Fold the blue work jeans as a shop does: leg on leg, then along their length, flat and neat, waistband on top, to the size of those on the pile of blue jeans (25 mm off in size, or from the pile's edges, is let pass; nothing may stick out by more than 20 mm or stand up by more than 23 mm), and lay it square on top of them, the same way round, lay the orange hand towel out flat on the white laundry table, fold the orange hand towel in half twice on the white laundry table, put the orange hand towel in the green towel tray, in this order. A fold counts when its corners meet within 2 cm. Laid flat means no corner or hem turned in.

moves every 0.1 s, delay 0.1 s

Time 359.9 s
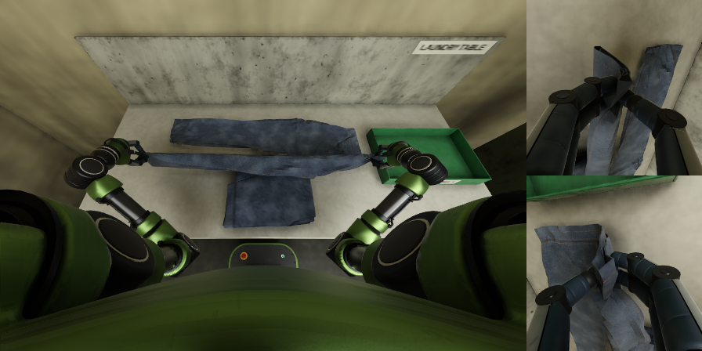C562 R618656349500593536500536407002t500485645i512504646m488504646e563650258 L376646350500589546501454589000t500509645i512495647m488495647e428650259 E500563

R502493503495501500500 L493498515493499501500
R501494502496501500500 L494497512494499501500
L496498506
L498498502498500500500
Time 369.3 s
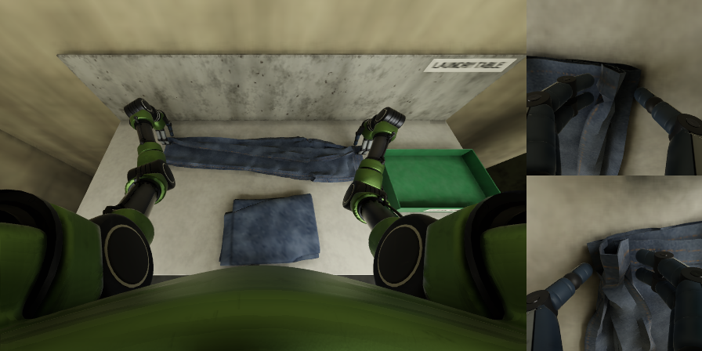C563 R617680382499599485499485401049t500466645i512532646m488532647e577633295 L375682399500599490501510599047t500533646i512469647m488469647e411621310 E500563

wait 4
L501498499
hold
hold
hold
R500499502501500500500 L500500501502500500500
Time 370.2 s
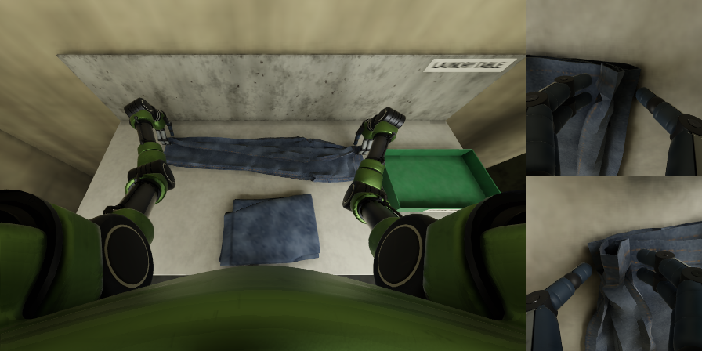C563 R617680382499599486499486401050t500466645i512533646m488533647e577633295 L375682399500599490501510599049t500534646i512467647m488467647e411621310 E500563

R500499505502500500500 L499500503503500500500
R501499509504500500500 L499500507505500500500
R501499513505500500500 L500499511507500500500
R501499517507500500500 L500499515509500500500
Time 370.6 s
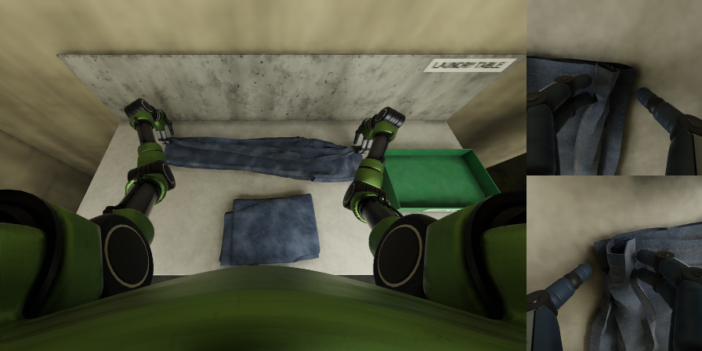C563 R618680384499599488499488401050t500466645i512533646m488533647e577633296 L375682401500600493501507600049t500534646i512467647m488467647e411621310 E500563

R501498520508500500500 L499498518511500500500
R500495520509500500500 L499495518512501500500
R500490518510499500500 L499490516513501500500
R499484514511499500500 L500484512512501501500
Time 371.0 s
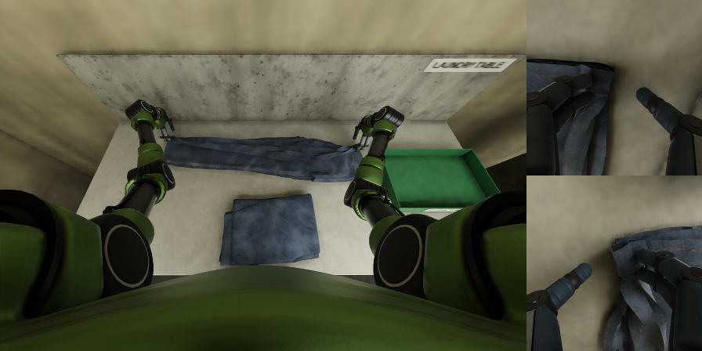C563 R618679391499600497499497400050t500466645i512533646m488533647e578631297 L375682407500600505502495600050t500534646i512467647m488467647e410621310 E500563

R498479509511498500500 L501480507511501500500
R497476505510498500500 L502478504509501500500
R497475504509498500500 L502477503508502500500
R497477503508499500500 L503479503507502500500
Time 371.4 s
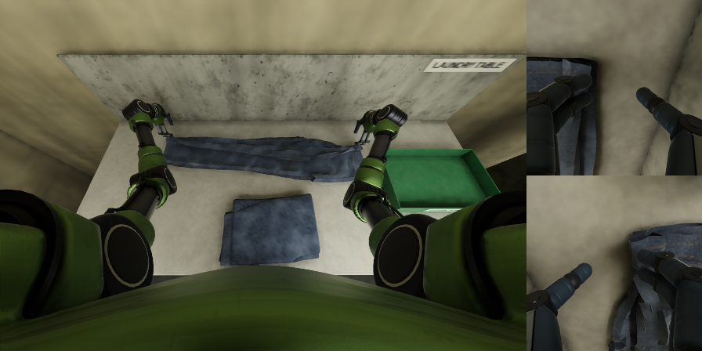C563 R617673395500600509501509400050t500466645i512533646m488533647e577632296 L375676411500599517503483599050t500534646i512467647m488467647e411624307 E500563

R498480503506499500500 L502482502506501500500
R498485501505499500500 L502486502505501500500
R499489501504499500500 L501490500
L501494500502501500500
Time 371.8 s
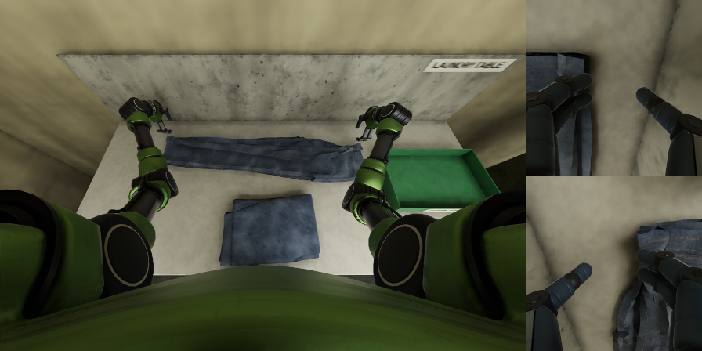C563 R617667396500599516502516401050t500466645i512533646m488533647e577633295 L376671412500597523504477597050t500534646i512467647m488467647e412626305 E500563

hold
R500498499
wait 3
R497499497500498499500t500499500i500501500 L504498496500502501500t500501500i500499500m500499500
R493498494500495499500t500498500i500502500m500502500 L508497492500504501500t500502500i500498500m500498500
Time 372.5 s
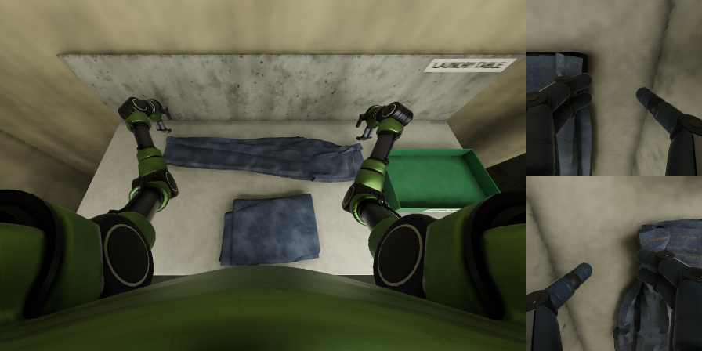C563 R616666396500599517502517402050t500466645i512533646m488533647e577634294 L376670412500597524505476597050t500534646i512467647m488467647e412626305 E500563

R488498490500492499500 L515497487500508502500
R484497486500489498500t500497500i500503500m500503500 L519496483499511502500t500504500i500496500m500497500
R478496482500486498500i500503500m500503500 L525495479499514503500i500497500m500497500
R474496478500483497500t500496500i500504500m500504500 L529494476498517504500t500503500i500497500m500497500
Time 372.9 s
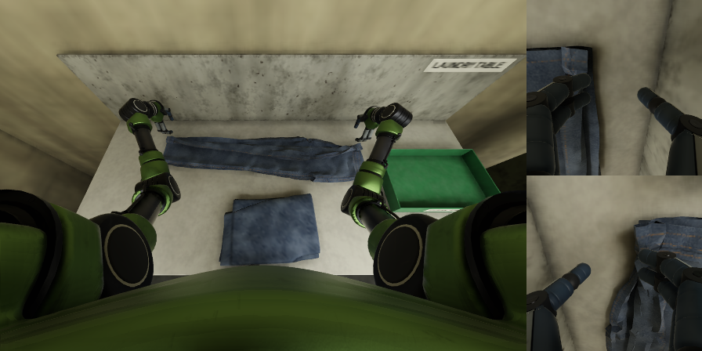C563 R613665394500599517510517402054t500464645i512535646m488535647e576636292 L380669409500597524512476596053t500536646i512465647m488465647e414629302 E500563

R471495477500481497500 L533494473498519504500t500503500i500497500m500497500
R470495476500480497500t500496500i500504500m500504500 L534494472498520504500t500504500i500496500m500496500
R470495476500480497500t500497500 L535493472498520504500
R470495476500480497500t500496500i500504500m500504500 L535493472498520504500t500503500i500496500m500496500
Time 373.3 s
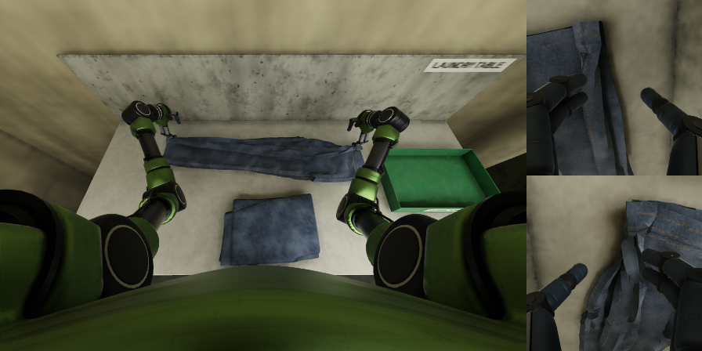C563 R604664387500599517530516406061t500460645i512538646m488538647e572640287 L389667401500597523532479592061t500540646i512462647m488462647e418634296 E500563

R470496476500480497500 L535494473498520504500t500503500m500497500
R470496477499479497500t500496500i500504500m500504500 L535494473498520504500t500504500i500496500m500496500
R470496477499479497500 L535496474498520504500m500496500
R470497478499480497500t500496500i500504500m500504500 L535497475498519504500t500504500i500496500m500496500
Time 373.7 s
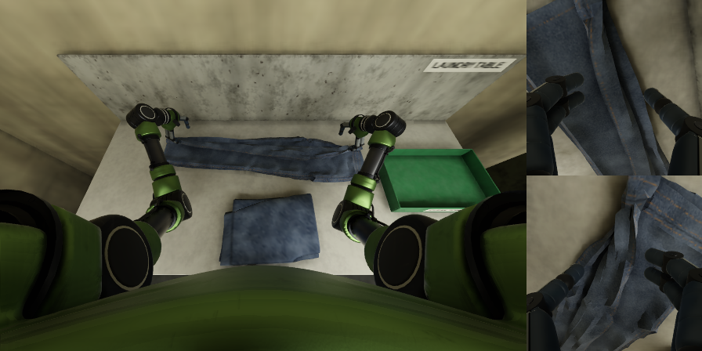C563 R594663380500598517551515415069t500457645i512542646m488542647e568643282 L400665392500598521553482583068t500543646i512458647m488458647e422639291 E500563

R470499478500480497500 L535500478498519504500m500497500
R469502479500480497500t500496500i500504500m500504500 L535502481498519504500t500504500i500495500m500496500
R468504481499480497500 L536504483498519503500
R467506483499480497500t500496500i500504500m500504500 L537505484498519503500t500504500i500495500m500495500
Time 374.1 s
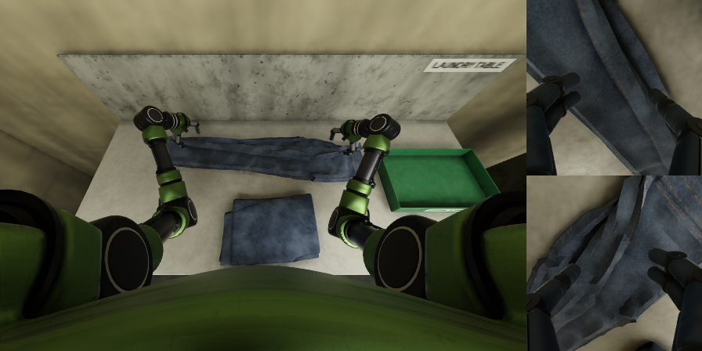C563 R584662373500599517569512429076t500453645i512546646m488546647e565645278 L411665385499598519571487570076t500547646i512454647m488454647e426642287 E500563

R466508484499480497500i500504500 L537506486498519503500i500497500m500497500
R466509484499480497500t500497500i500504500m500504500 L538507487499519502500t500504500i500496500m500496500
R466510484499480497500t500497500i500503500 L538508488499519502500
R466511483499480497500t500496500i500504500m500504500 L538510487499519502500t500504500i500496500m500496500
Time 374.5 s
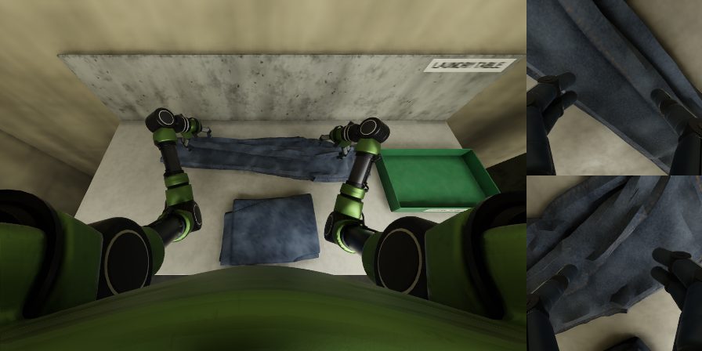C563 R573665368500599516584509446084t500449646i512550646m488550647e561647274 L423667380499598518584491553084t500551646i512450647m488450647e430643284 E500563

R466512483498480497500 L537510488499519503500
R466511484499480497500t500496500i500504500m500504500 L537510488499519503500t500504500i500496500m500496500
R465511485499480497500t500497500i500503500m500504500 L538509489499519503500
R465511485499480498500t500496500i500504500m500504500 L537510489499518502500t500504500i500497500m500496500
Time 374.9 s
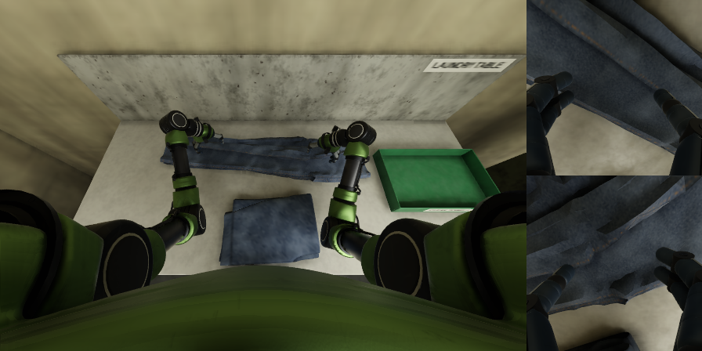C563 R562669363501599515594504467091t500445646i512554647m488553647e558648271 L435671377500599517594494534092t500555646i512446647m488446647e434645282 E500563

R469509487499482498500 L534509491499516502500
R473508488499484498500m500502500 L529508492499514502500i500498500
R479506490499487498500 L523506494499512502500
R484505492499491499500i500501500 L517504494499509501500
